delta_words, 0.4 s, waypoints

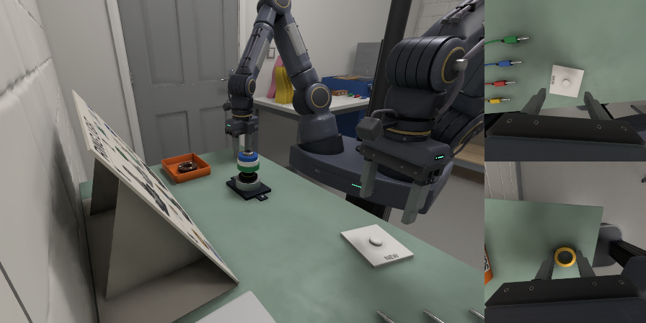R -2 328 811, 0 100 0, 74 0 68, 41. L 248 243 366, 0 100 0, -38 0 92, 75. Base. Camera 1223, 0 41 91, 100 0 0

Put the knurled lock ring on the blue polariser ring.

R right 1 up 30 near 1 tipaway 0 close 6 L right 0 B500500500
